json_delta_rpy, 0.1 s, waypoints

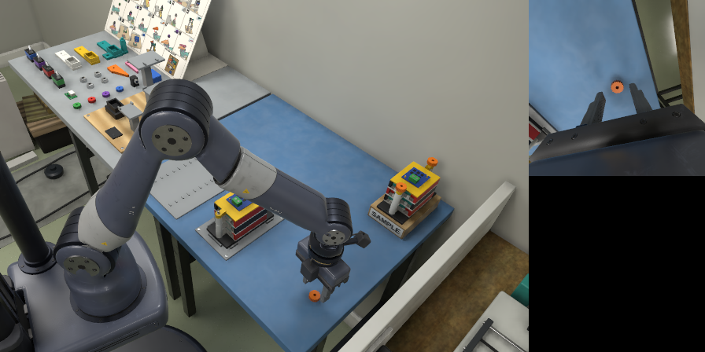R 455 -232 40, 0 0 -100, 13 -99 0, 46. Base. Camera 72 -612 878, 38 61 -70, 87 -49 4

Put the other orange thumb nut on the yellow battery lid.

{"arm": {"position": {"x": -0.5, "y": 0.1, "z": -7.4}}, "base": {"forward": 0.3, "left": -0.5, "turn_left": 0.0}}
